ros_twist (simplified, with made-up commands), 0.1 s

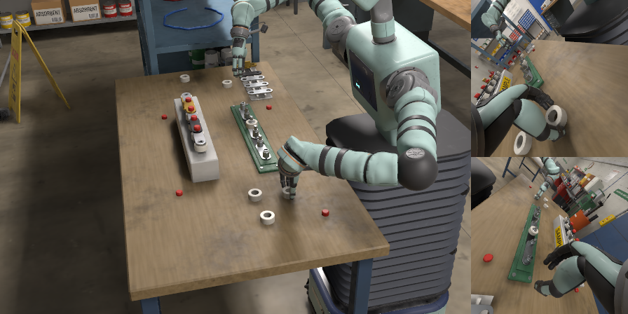R 423 -331 131, 0 0 -100, 47 88 0, 31, tips 13 18 104, 20 61 105, 5 61 105. L 410 229 18, 0 0 -100, 0 100 0, 42, tips 13 -14 105, 20 -69 105, 5 -68 105. Base. Camera 771 1465 936, -15 -83 -53, -98 20 -4

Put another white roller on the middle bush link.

right_twist: {linear: {x: 0.000, y: 0.000, z: 0.000}, angular: {x: 0.00, y: 0.00, z: 0.00}}
right_gripper: {position: 0.031}
right_thumb: {thumb_x: 0.000, thumb_y: 0.000, thumb_z: 0.000}
right_index: {index_x: 0.000, index_y: 0.000, index_z: 0.000}
right_middle: {middle_x: 0.000, middle_y: 0.000, middle_z: 0.000}
left_twist: {linear: {x: 0.000, y: 0.000, z: 0.000}, angular: {x: 0.00, y: 0.00, z: 0.00}}
left_gripper: {position: 0.047}
left_thumb: {thumb_x: 0.000, thumb_y: 0.000, thumb_z: 0.000}
left_index: {index_x: 0.000, index_y: 0.000, index_z: 0.000}
left_middle: {middle_x: 0.000, middle_y: 0.000, middle_z: 0.000}
cmd_vel: {linear: {x: 0.000, y: 0.000}, angular: {z: 0.00}}
